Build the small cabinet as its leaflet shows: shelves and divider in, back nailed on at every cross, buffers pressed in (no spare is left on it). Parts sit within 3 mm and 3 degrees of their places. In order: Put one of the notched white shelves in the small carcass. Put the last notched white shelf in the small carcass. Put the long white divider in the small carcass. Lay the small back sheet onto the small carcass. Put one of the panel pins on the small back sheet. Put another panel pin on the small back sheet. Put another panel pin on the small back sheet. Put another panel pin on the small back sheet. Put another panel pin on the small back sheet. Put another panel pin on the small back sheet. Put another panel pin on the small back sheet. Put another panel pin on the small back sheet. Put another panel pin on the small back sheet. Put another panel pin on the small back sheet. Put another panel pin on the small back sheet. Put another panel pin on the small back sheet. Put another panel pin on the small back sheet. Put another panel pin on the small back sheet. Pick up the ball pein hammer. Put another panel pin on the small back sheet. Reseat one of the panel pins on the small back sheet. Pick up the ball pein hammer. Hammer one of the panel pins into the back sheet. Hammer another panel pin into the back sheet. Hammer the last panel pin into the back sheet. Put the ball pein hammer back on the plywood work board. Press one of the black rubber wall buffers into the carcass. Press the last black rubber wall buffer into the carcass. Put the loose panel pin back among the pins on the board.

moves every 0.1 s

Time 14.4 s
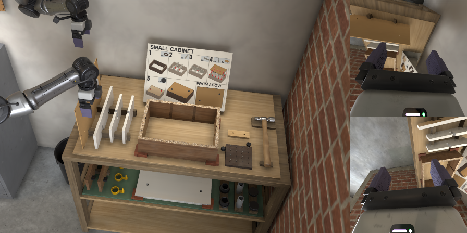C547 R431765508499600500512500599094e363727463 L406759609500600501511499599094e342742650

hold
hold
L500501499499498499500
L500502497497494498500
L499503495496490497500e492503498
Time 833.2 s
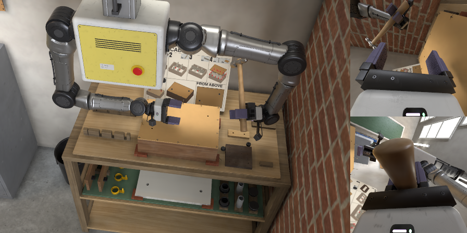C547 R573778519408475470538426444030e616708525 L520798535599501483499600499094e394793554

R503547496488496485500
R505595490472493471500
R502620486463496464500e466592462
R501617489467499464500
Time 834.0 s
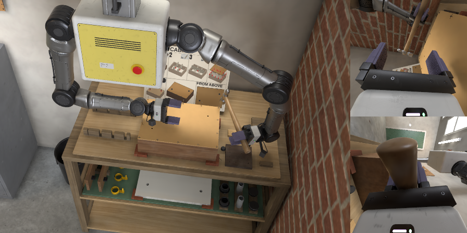C547 R576804512405493469517407469030e609728513 L520798535599501483499600499094e394792554

R487402527532506531500
R489450518516504517500
R496485504
R499498499501500501500
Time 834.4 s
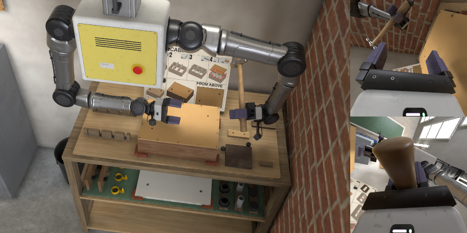C547 R573778519408475470538426444030e615709524 L520798535599501483499600499094e394792554

hold
R502525499495498492500
R505570492481495478500
R504605487469495468500
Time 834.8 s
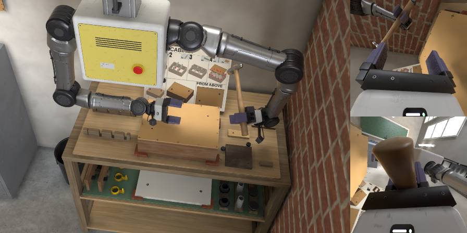C547 R574790518406483469530415457030e613718517 L521798536599501483499600499094e394792554

R502614487467497465500
R503598490473499469500
R507516491501500494500
R509429490520500519500
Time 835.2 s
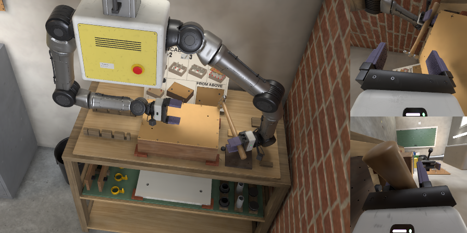C547 R575825515405506469498401487037e602742511 L520798535599501483499600499094e394792554

R503381505533502533500
R491380525536505536500
R487420526525505526500
R492466513510503512500
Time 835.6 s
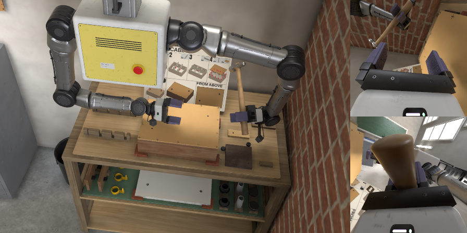C547 R573780520408478469537426444030e615710523 L521798536599501484499600499094e394792554

hold
R500498499
R501504500501499498500
R503540496490496487500
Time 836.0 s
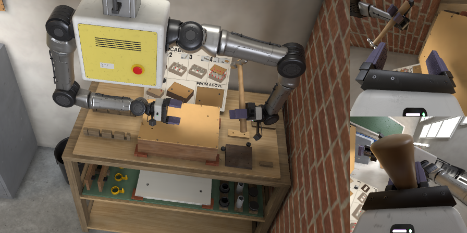C547 R573779520408476470538426445030e615710523 L520798535599501483499600499094e394792554

R505583489477494474500
R504607486469496468500
R503610488470499467500
R505586491478500474500
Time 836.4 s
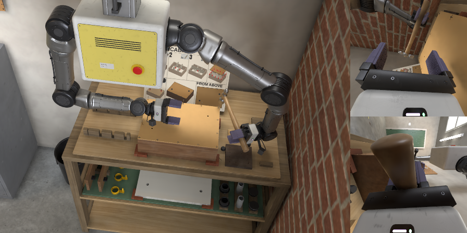C547 R575811516405495469511403481030e604739511 L520798535599501483499600499094e394792554

R508505491504500498500
R510424491520499520500
R503381507532501532500
R490382526535505535500
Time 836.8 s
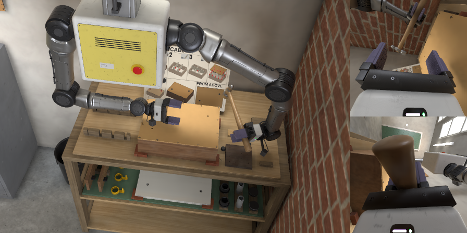C547 R577799513406490468522410462030e610725513 L521798535599501483499600499094e394792554

R485422526524505525500
R491467513510503512500
hold
hold
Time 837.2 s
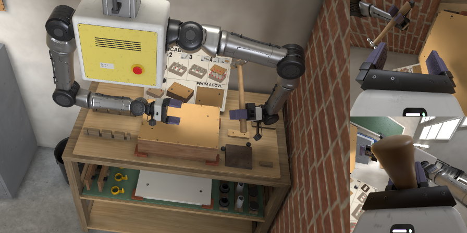C547 R573780520408475470538427444030e615711522 L520798535599501483499600499094e394792554

R504542496489497487500
R506585491476494473500
R503609487467495467500
R502608489469498467500
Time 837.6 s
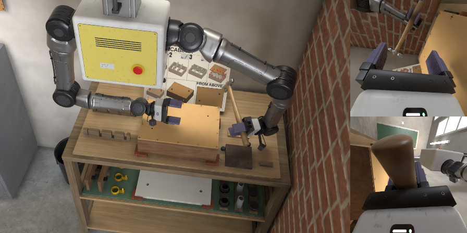C547 R575807517405492469516405475030e607732512 L520798535599501483499600499094e394792554

R506580492479500475500
R509498490506500499500
R510421489521499521500
R501383506531502532500
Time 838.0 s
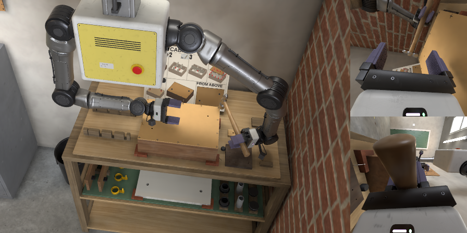C547 R577812513405496468513405473031e606735511 L520798535599501483499600499094e394792554

R488384527534506534500
R485422527523505524500
R492466513
R498493501501501503500
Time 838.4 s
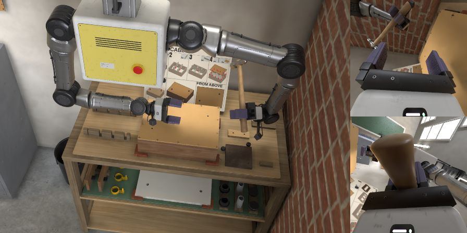C547 R573780521408476469538426444030e615710523 L520798536599501484499600500094e394792554

hold
hold
R501542496489496486500
R501585489475494473500
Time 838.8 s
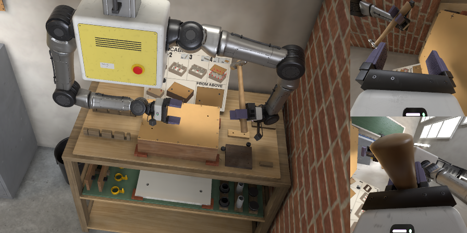C547 R574784520407479469534421450030e614714519 L521798536599501484499600499094e394792554

R499608486468496467500
R501609488470498467500
R506581491480499475500
R510497490507500501500
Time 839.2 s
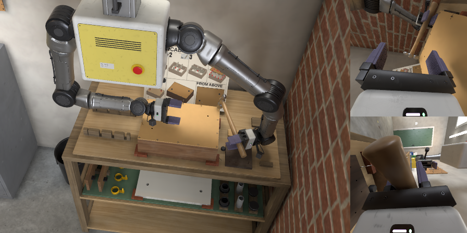C547 R574825516405504469500401486035e600745511 L520798535599501484499600499094e394792554

R510417491522500522500
R500380510532502533500
R486385530533505533500
R483428527521505523500
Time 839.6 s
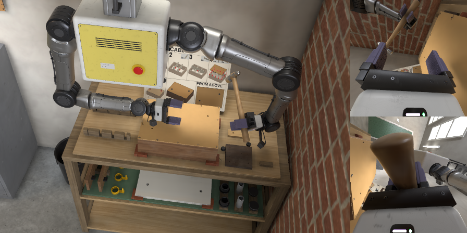C547 R574787518407482469533420449030e613716518 L521798535599500483499600499094e394792554

R491471511
R498495499501501503500
hold
hold
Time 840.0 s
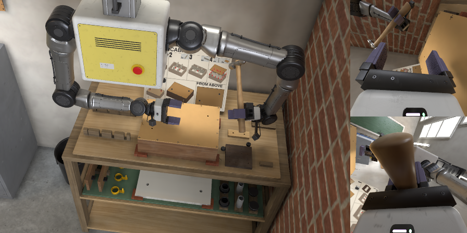C547 R571780521408475470538426445030e615711522 L520798535599501483499600499094e394792554

R503542495489496486500
R505585488475494473500
R504608484467496467500
R504608487470498467500e463579484
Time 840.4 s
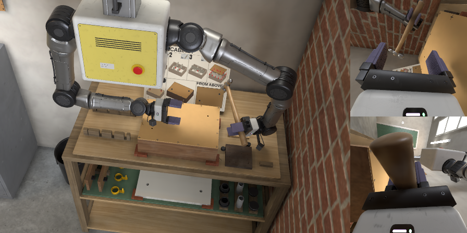C547 R573807517405492469516404476030e607732511 L520798535599501483499600499094e394792554

R507579490480499474500
R510496489507500500500
R510416491521500522500
R501383510531502533500
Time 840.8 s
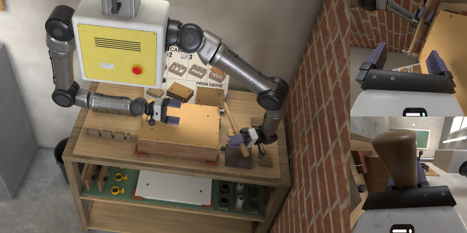C547 R576811513405496469513405473031e606734509 L520798535599501483499600499094e394792554

R487386532533505533500
R483426530522505523500
R490468514508502511500
hold
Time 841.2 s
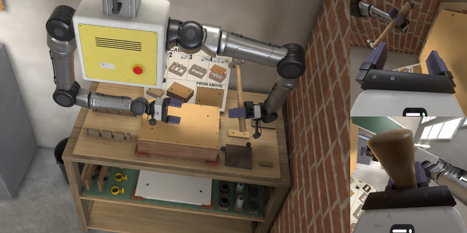C547 R572779522408476469538426445030e615710522 L520798536599501484499600500094e394792554

hold
R503539495490497487500
R504580490477494474500
R502606484469496468500
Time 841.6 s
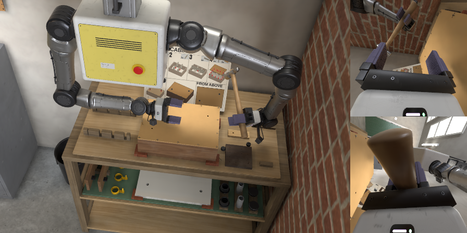C547 R573794520406485469527411463030e611723513 L521798536599501483499600499094e394792554

R502608486470498467500
R507587489477499473500
R511506489504500497500
R513426487519500519500
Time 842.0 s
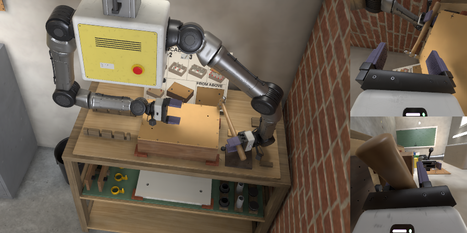C547 R574823515405503469502401484033e601744509 L520798536599501483499600499094e394792554

R504387504529501531500
R488386528533505534500
R480418532525505526500
R487459518512503513500
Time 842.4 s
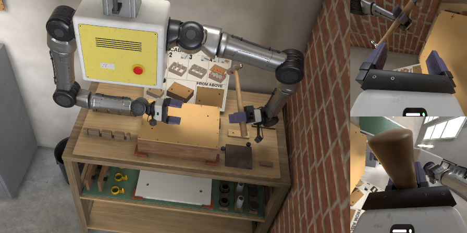C547 R572781521408478469536424446030e615712521 L521798536599501484499600499094e394792554

hold
hold
R501506500501500498500
R504538496492497488500
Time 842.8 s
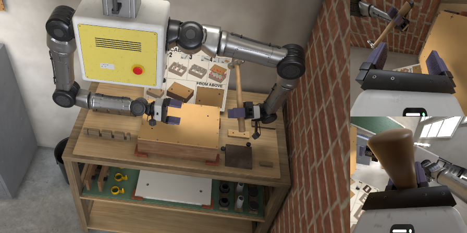C547 R571780522408476470537424446030e615711522 L520798535599501483499600499094e394792554

R506575490480494477500
R505599487471496469500
R504607488470499466500
R506589489476500472500
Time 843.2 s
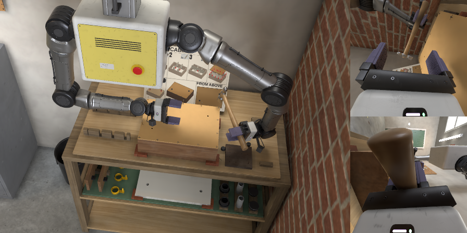C547 R573810518405495469512403480030e604738510 L520798535599501483499600499094e394792554

R509509488502500497500
R512428487520499520500e525445497
R505387505530501531500
R490386530534505533500
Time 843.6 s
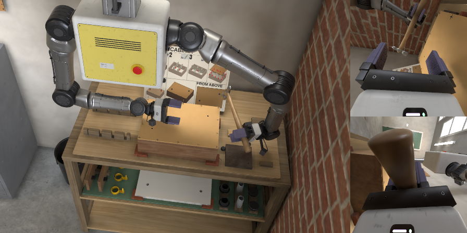C547 R576806513405494468516406470031e609726510 L520798535599501483499600499094e394791554

R482417535526505526500
R488459519512503514500
hold
R500499498
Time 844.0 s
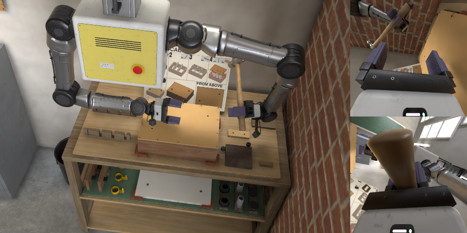C547 R571779522408475470538425446030e615710522 L520798535599501483499600499094e394792554

R501500501503500500500
R502523498496498492500
R503560489484495481500
R503590483474495473500
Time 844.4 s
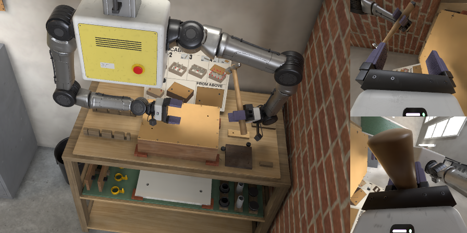C547 R573789521407483469530415457030e612719515 L521798536599501483499600499094e394792554

R503601484472497470500
R505604487472499468500
R508563488485500480500
R511481486509500504500
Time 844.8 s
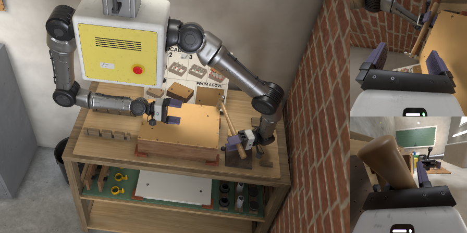C547 R574825516405505469498401490037e599746509 L520798535599501483499600499094e394791554

R512412489525500524500
R502389510531502531500
R486392533532505532500
R481425533523504524500
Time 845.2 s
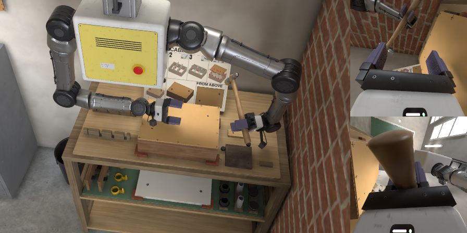C547 R575793516406486469527414457030e613716516 L521798535599500483499600499094e394792554

R490465516509502512500
R498492502
hold
R500500501502500500500
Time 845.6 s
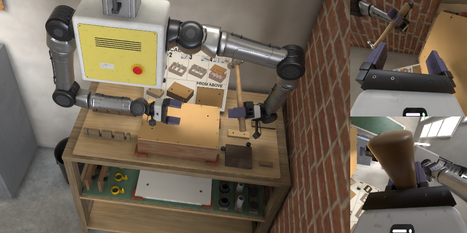C547 R572779522408475470538424447030e615711522 L520798535599501483499600499094e394792554

R504525497494498492500
R508562488482495480500
R508589483474495472500
R506601483472497469500
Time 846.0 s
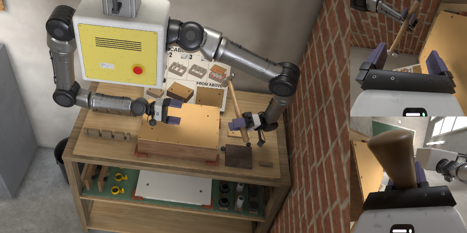C547 R574795519406485469526410466030e609727511 L521798535599501483499600499094e394792554

R506604485472499467500
R507551485488500484500
R510467484511500508500e512472493
R510406493526500526500
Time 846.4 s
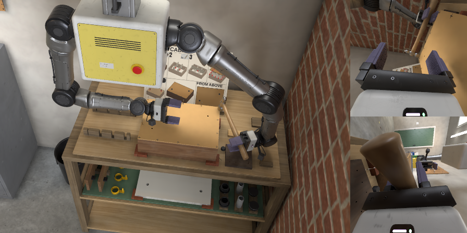C547 R576818512405501469505401484031e602740508 L520798535599501483499600499094e394791554

R499392516530502530500
R485399538530505530500
R482430534521505522500
R491468516
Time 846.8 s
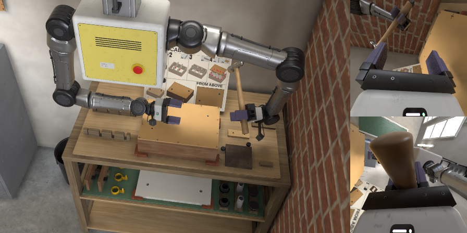C547 R573780522408478469536423448030e615710521 L520798536599501484499600500094e394791554

R498493502502501503500
hold
R500500501
R501524497496498493500
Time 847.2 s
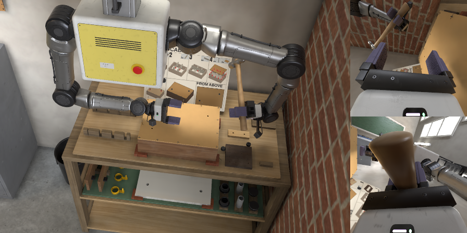C547 R573778522408475470538423448030e615710522 L520798535599501483499600499094e394791554

R501557490486496483500
R499582485478495476500
R500595484474497471500
R504603485471499467500
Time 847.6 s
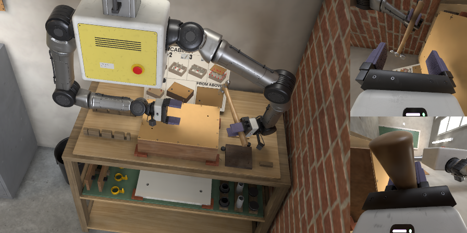C547 R573807517405493469514403479030e606733509 L520798535599501483499600499094e394791554

R507567485483500478500
R510484485510500504500
R511414491527500525500
R502392512532502531500
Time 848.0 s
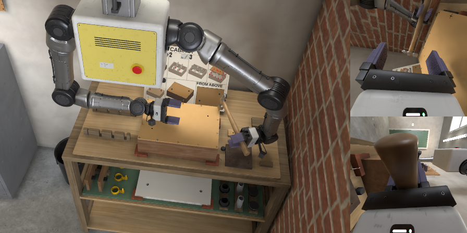C547 R576808512405495469513404475031e606732508 L520798535599501483499600499094e394791554

R487397536532505531500
R483428534522505523500
R490466517510502512500
R498492502
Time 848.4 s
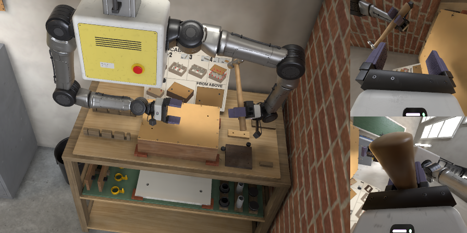C547 R572779523408476469538424447030e615710521 L520798536599501484499600500094e394791554

hold
hold
R501500501504500500500
R501510498500499497500
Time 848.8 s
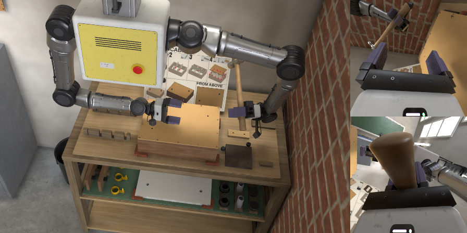C547 R572779522408475469538424447030e615711521 L520798535599501484499600499094e394791554

R502541493490497487500
R502571489480496477500
R502591485474497471500e471570466
R503603484470498467500
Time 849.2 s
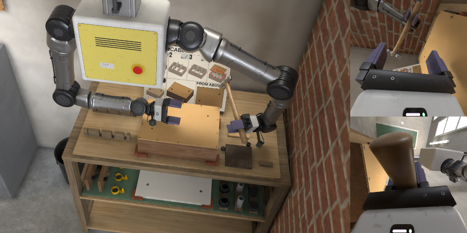C547 R573804519405491469517405474030e607730509 L520798535599501483499600499094e394791554

R505590484475500471500
R509514485500500495500
R514436483517499517500
R509397500527500528500
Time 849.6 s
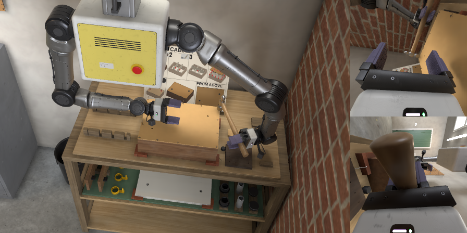C547 R575813512405499468508403479031e604736507 L520798535599501483499600499094e394792554

R493397526530504530500
R481412540526505528500
R484447528515503518500
R494480510
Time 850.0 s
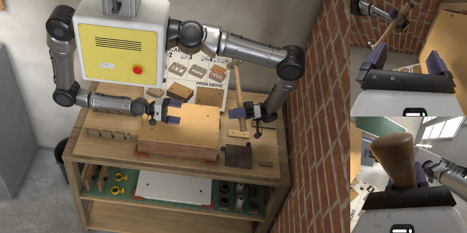C547 R572780522408478469536423448030e615710522 L520798536599501484499600499094e394792554

R499496500502501502500
hold
hold
R503533494491497489500
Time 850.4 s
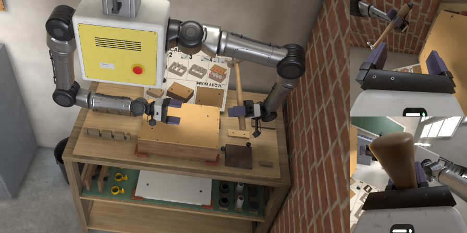C547 R571778523408476469538424447030e615710522 L520798535599501483499600499094e394792554

R504567487481495479500
R503590482474496473500
R503599483472498469500
R505603484471500467500
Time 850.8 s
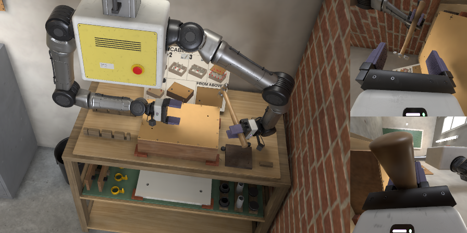C547 R573805518405492468515404478030e605736508 L520798535599501483499600499094e394792554

R508541484492500487500
R513457482513500511500e515466493
R513404494526500526500
R499397519529502529500
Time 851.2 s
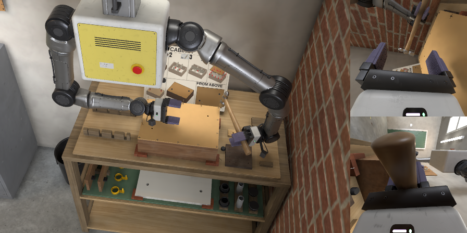C547 R577805511405494469515405473031e606730507 L520798535599501483499600499094e394791554

R483405541528504529500
R480434536519504521500
R490470517509502511500
R498493502
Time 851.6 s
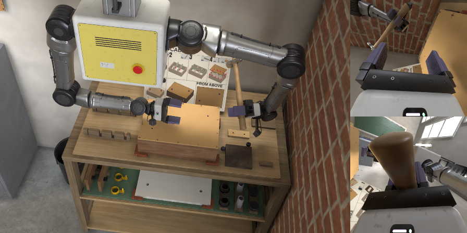C547 R571778523408476469537423449030e615710521 L520798536599501484499600500094e394791554

R500499499
R500500501502500500500
R502522496495498492500
R504554489484496482500
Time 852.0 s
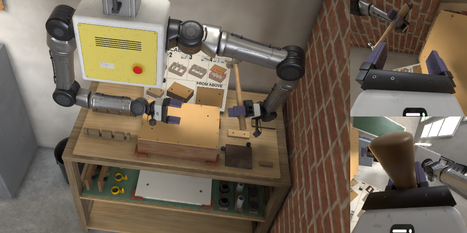C547 R572781523408478469536420452030e614712518 L521798536599501484499600499094e394791554

R504579483477496475500
R503597482473498470500
R504609483469499465500
R506561483484500480500
